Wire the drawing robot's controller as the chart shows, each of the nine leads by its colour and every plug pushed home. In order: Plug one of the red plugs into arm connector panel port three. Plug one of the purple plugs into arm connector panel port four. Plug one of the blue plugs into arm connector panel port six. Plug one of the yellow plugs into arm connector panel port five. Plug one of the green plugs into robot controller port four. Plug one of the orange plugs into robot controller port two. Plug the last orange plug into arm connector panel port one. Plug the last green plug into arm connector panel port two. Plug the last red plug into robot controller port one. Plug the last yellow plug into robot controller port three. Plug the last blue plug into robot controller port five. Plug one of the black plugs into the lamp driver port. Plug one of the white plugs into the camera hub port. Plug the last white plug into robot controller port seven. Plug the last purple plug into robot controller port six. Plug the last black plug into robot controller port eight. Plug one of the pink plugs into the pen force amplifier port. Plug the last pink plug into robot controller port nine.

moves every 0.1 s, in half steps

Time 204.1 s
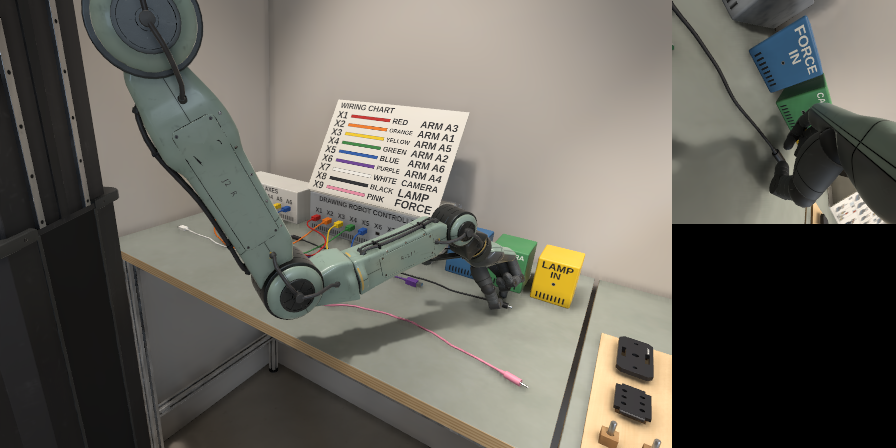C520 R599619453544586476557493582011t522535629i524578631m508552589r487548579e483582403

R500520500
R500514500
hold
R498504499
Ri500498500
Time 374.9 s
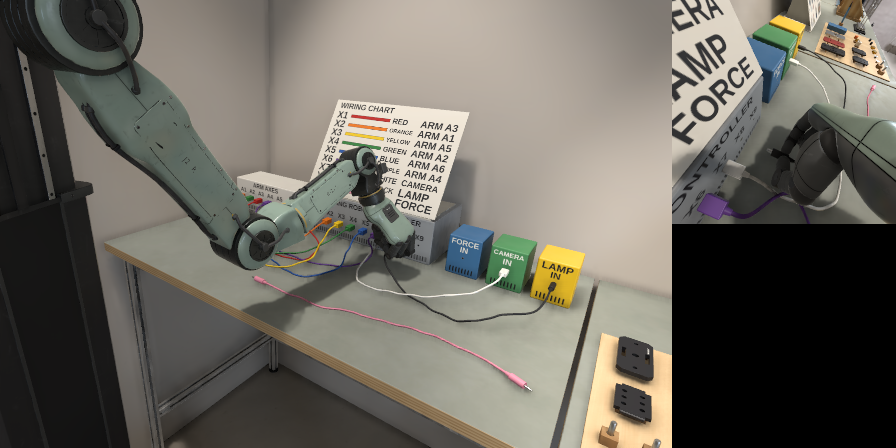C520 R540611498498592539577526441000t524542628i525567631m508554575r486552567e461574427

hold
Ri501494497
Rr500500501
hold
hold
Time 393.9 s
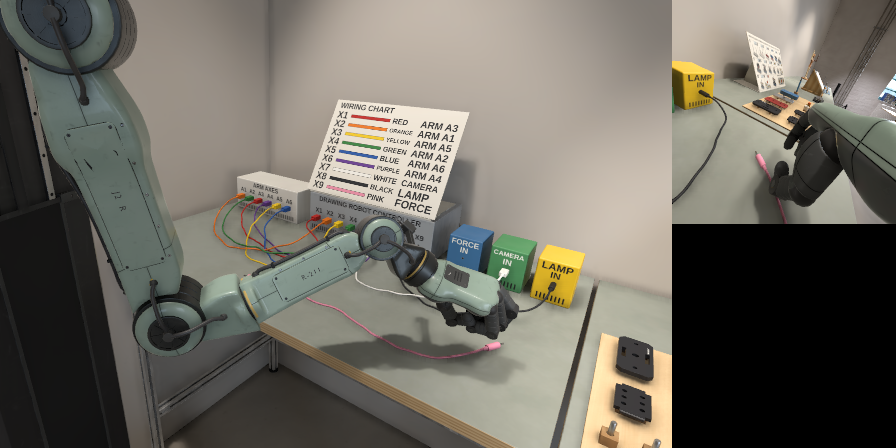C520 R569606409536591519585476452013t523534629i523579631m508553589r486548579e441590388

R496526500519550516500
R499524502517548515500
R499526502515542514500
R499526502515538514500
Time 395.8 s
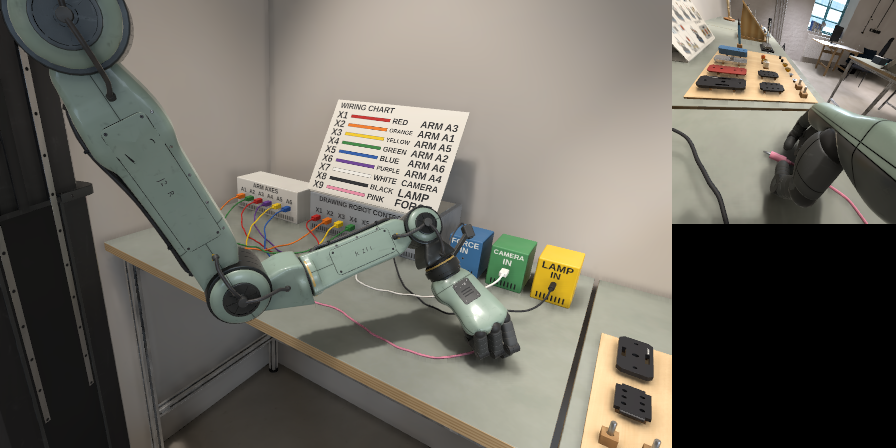C520 R577620414533593515541500409010t522536629i523577631m508553589r486548579e463583400

R505520503500502500500
R500516500
hold
Rt500499500
Rt500501500i500498500
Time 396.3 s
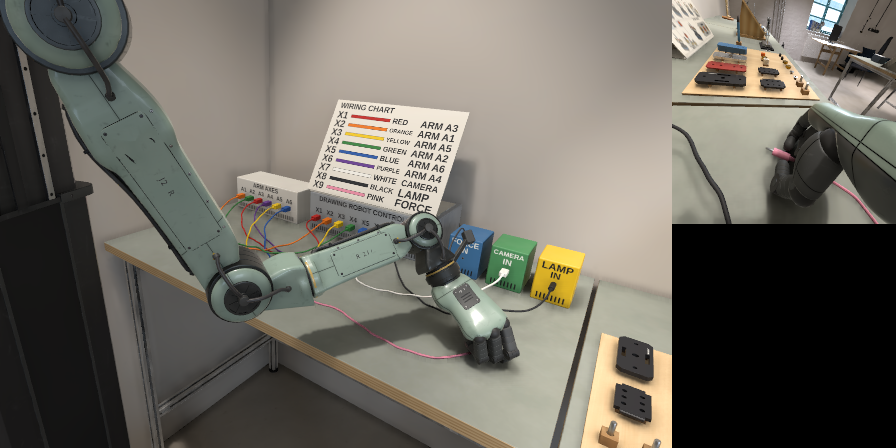C520 R578622415534593515541500409010t522536628i523577631m508553589r486548579e463582400

Rt500504500i501495500
hold
Ri501495500
Ri500495500
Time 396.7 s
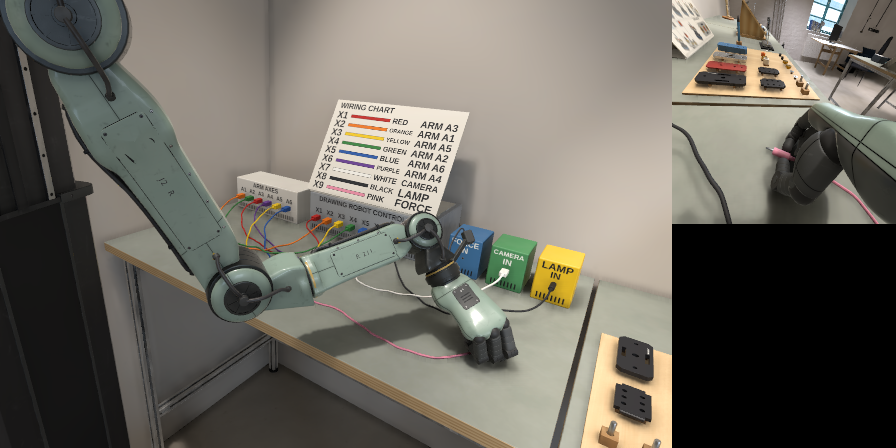C520 R578622415534593515541500409003t523540628i524571631m508553589r486548579e463582400

Ri500495500
Rt499502500i500495500
Rt500503500i500499500
Rt500502499i501497498
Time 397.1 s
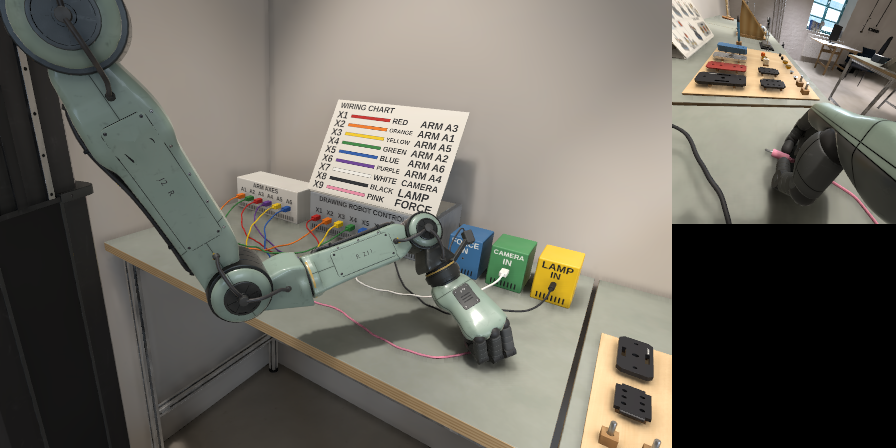C520 R578622415534593515541500409001t522541628i524568631m508553589r486548579e463582400

Rt501509496i502491495m500500497r500501497
Rt502515492i503485491m500500496r500500496
Rt502516492i503485491
Rm500500496r500500497
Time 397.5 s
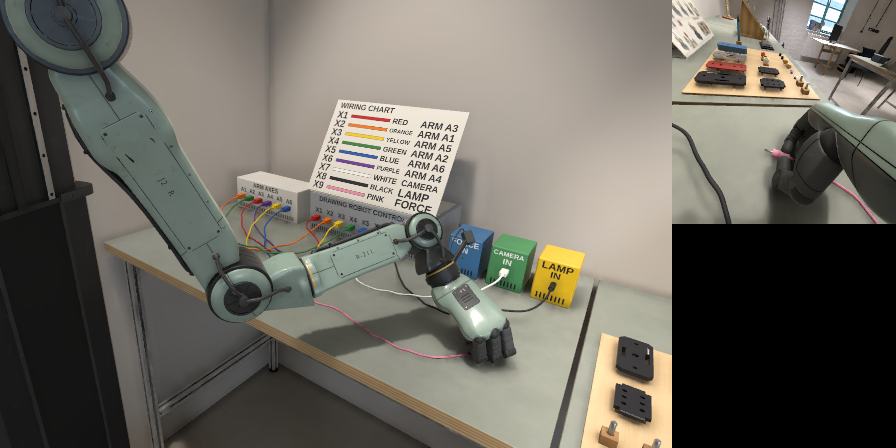C520 R578622415534593515541500409000t523542627i525566630m508553585r486548576e463582400

Rt501512495i502489494m500500496r500500497
Rt500507498i501493497m500500496r500500497
Rt501509497i502491496m500500496r500501497
Rt501511495i502489494m500500496r500501497
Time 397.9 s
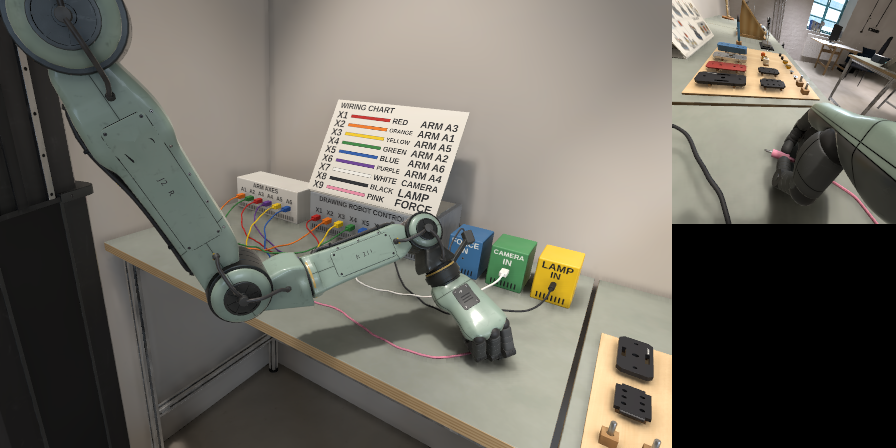C520 R578622415534593515541500409000t523542628i525566630m508553580r486549571e463582400

R500500500t502514493i503487492m500500497r500501497
R500486500t502516492i503485491m500501497r500501497
R500468500502496501500t502515493i503486492
R499450506503492504500t501510495i502490494m500501497r500501498
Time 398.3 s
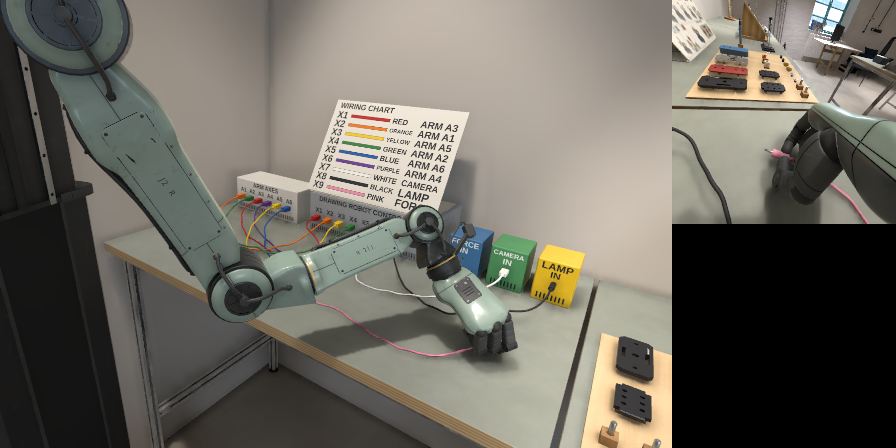C520 R577618415533593517542502409000t523542628i525566630m508554576r486550568e464582400

R498440517504488506500t501507497i502493496r500502498
R497442538505484507500t501508496i502492495m500500499
R491452560506480510500t501510495i502490494r500501500
R488468583505476512500t501509496i501491495
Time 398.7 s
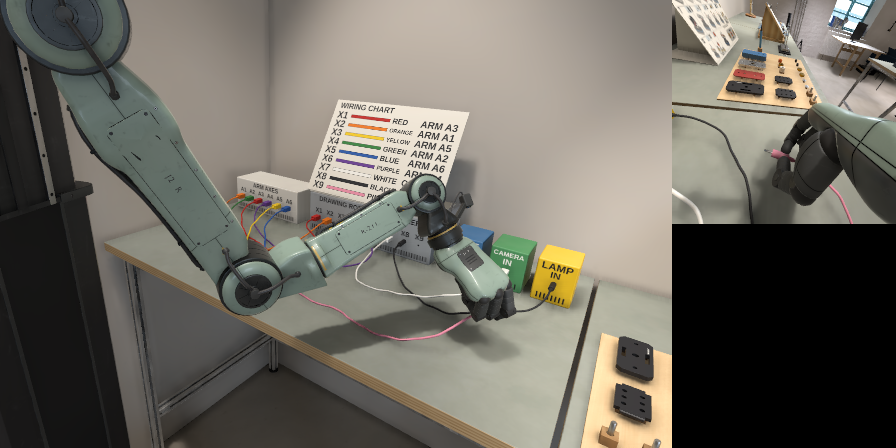C520 R576606426524594524554508416000t522542628i525566630m508554575r486552567e467580402

R484486599507474512500t501510495i501490495m500500501
R483494607508474511500i502491495
R484500610508476511500t502510495i502490495
R488502610509476513500t502512494i502489493
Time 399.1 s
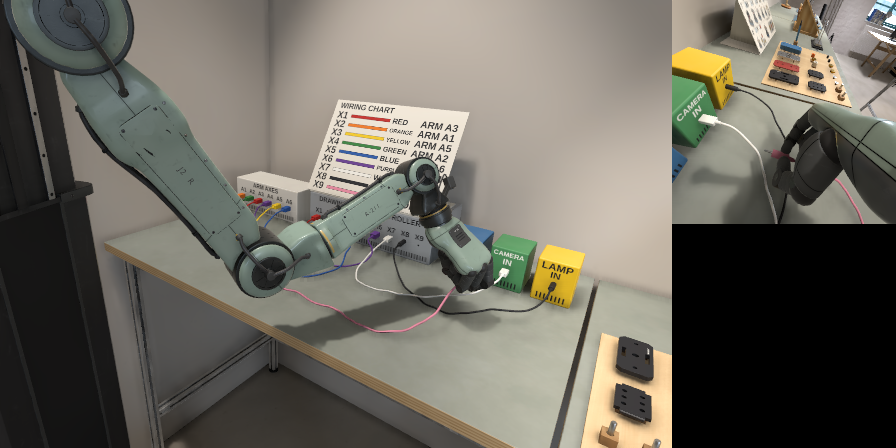C520 R571605450510594532568517428000t523542628i525566631m508554576r486552567e470577410

R491508605507476512500t502514493i502487492
R499514593507480508500t502515492i503486491
R505520576508486506500t503517491i503484490
R511522554504490504500
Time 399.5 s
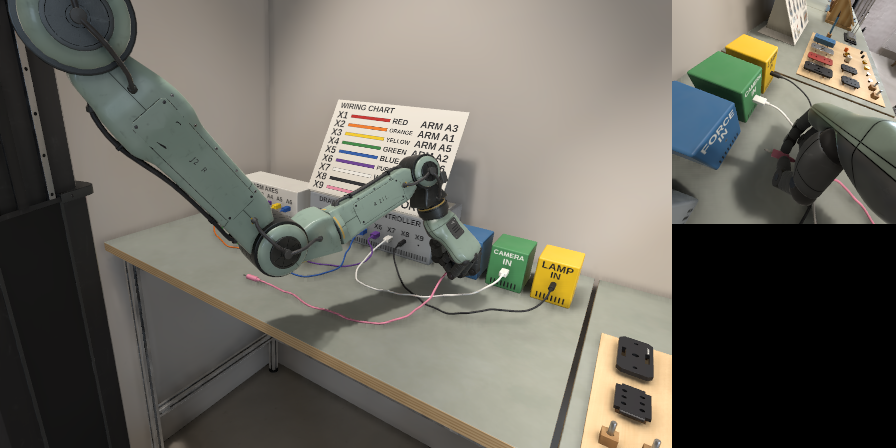C520 R571609470499593537575525439000t522542628i525566630m508554576r486552567e475571417

R512522535503494504500t503518491i503483490
R508512515
hold
R501500498501500498500t502516492i503485491
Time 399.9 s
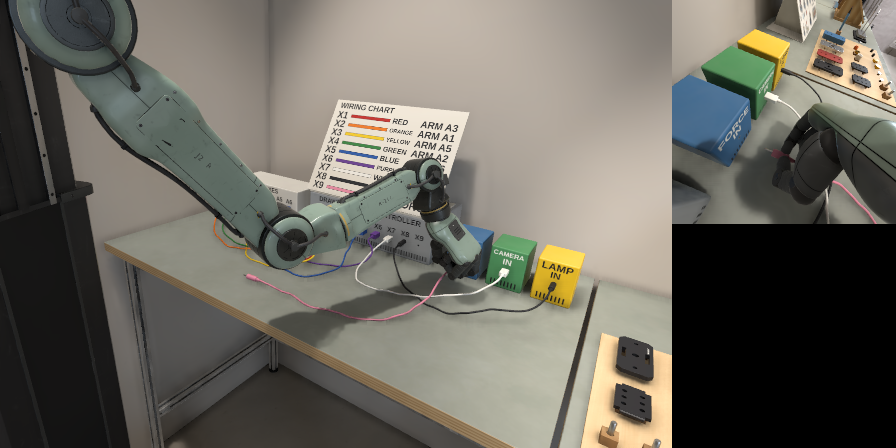C520 R572611473497592538576526441000t523543628i525566631m508554576r486552567e478569420

Rt502512494i502488493m500500499
Rt502508496i502492496r500500499
hold
Rr500499500
